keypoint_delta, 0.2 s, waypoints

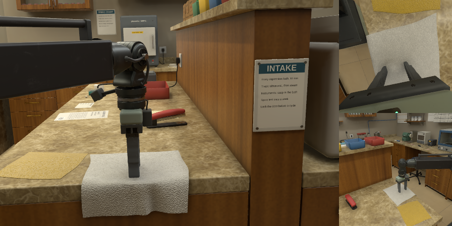R -90 293 764, -1 100 0, -7 0 100, 56. Camera 1207, -1 21 98, 100 3 0

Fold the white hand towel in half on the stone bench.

R501501499500500496499500505
